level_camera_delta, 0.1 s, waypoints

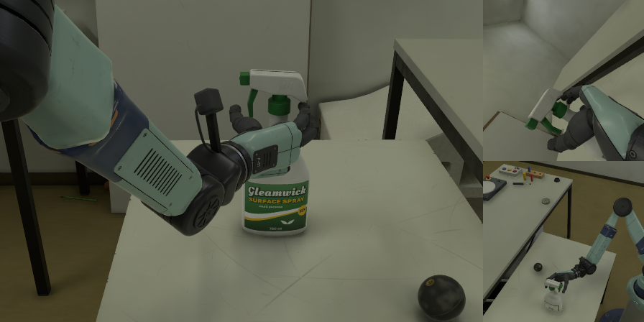R 44 339 769, -2 0 100, 100 3 2, 83, tips 15 -2 124, 24 96 125, 6 96 125, -10 40 66, -22 39 60. Camera 1268, 0 48 88, 100 -1 0

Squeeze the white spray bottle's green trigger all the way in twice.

R500502500500500500482t500512500i500488500m500488500r501500500l501500499
